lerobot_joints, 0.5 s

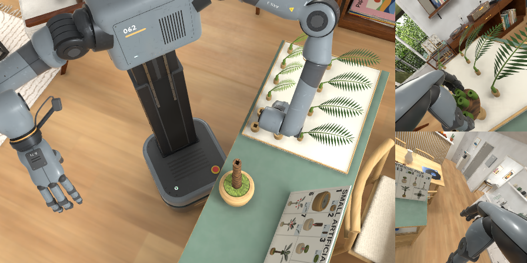R joints -7 73 41 120 -101 92 -163, 424 -361 556, 0 0 -100, 100 0 0, 96, tips 17 -13 122, 29 106 123, 6 107 125, -18 107 121. L joints 75 55 -125 91 -92 70 2, 353 319 126, 0 0 -100, 64 -77 0, 64, tips 17 -7 124, 27 -86 125, 6 -90 125, -14 -42 57. Torso joints 938. Base. Camera 867 -143 1417, -43 12 -89, 42 90 -8
{"right_j1.pos": -7.4, "right_j2.pos": 72.8, "right_j3.pos": 41.4, "right_j4.pos": 120.2, "right_j5.pos": -101.2, "right_j6.pos": 92.4, "right_j7.pos": -163.5, "right_grip.pos": 100, "right_thumb_x.pos": 16.9, "right_thumb_y.pos": -12.6, "right_thumb_z.pos": 122.0, "right_index_x.pos": 29.1, "right_index_y.pos": 106.0, "right_index_z.pos": 123.5, "right_middle_x.pos": 5.6, "right_middle_y.pos": 106.9, "right_middle_z.pos": 124.6, "right_ring_x.pos": -18.0, "right_ring_y.pos": 106.8, "right_ring_z.pos": 121.1, "left_j1.pos": 75.2, "left_j2.pos": 54.9, "left_j3.pos": -125.0, "left_j4.pos": 91.1, "left_j5.pos": -91.6, "left_j6.pos": 69.6, "left_j7.pos": 1.7, "left_grip.pos": 67, "left_thumb_x.pos": 17.0, "left_thumb_y.pos": -7.0, "left_thumb_z.pos": 123.9, "left_index_x.pos": 27.1, "left_index_y.pos": -85.5, "left_index_z.pos": 124.8, "left_middle_x.pos": 5.6, "left_middle_y.pos": -89.6, "left_middle_z.pos": 124.7, "left_ring_x.pos": -13.5, "left_ring_y.pos": -42.3, "left_ring_z.pos": 56.7, "t1.pos": 937.7, "forward.pos": 0.0, "left.pos": 0.0, "turn_left.pos": 0.0}

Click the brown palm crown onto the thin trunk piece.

{"right_j1.pos": -7.5, "right_j2.pos": 72.8, "right_j3.pos": 41.5, "right_j4.pos": 120.2, "right_j5.pos": -101.2, "right_j6.pos": 92.4, "right_j7.pos": -163.5, "right_grip.pos": 100, "right_thumb_x.pos": 16.8, "right_thumb_y.pos": -12.6, "right_thumb_z.pos": 122.0, "right_index_x.pos": 29.1, "right_index_y.pos": 105.9, "right_index_z.pos": 123.5, "right_middle_x.pos": 5.6, "right_middle_y.pos": 106.9, "right_middle_z.pos": 124.6, "right_ring_x.pos": -18.0, "right_ring_y.pos": 106.8, "right_ring_z.pos": 121.1, "left_j1.pos": 76.1, "left_j2.pos": 55.7, "left_j3.pos": -125.0, "left_j4.pos": 92.2, "left_j5.pos": -91.5, "left_j6.pos": 70.2, "left_j7.pos": 1.8, "left_grip.pos": 52, "left_thumb_x.pos": 17.3, "left_thumb_y.pos": -18.4, "left_thumb_z.pos": 123.7, "left_index_x.pos": 27.3, "left_index_y.pos": -82.0, "left_index_z.pos": 124.8, "left_middle_x.pos": 5.6, "left_middle_y.pos": -82.1, "left_middle_z.pos": 124.4, "left_ring_x.pos": -13.3, "left_ring_y.pos": -41.6, "left_ring_z.pos": 57.2, "t1.pos": 937.8, "forward.pos": 0.0, "left.pos": 0.0, "turn_left.pos": 0.0}
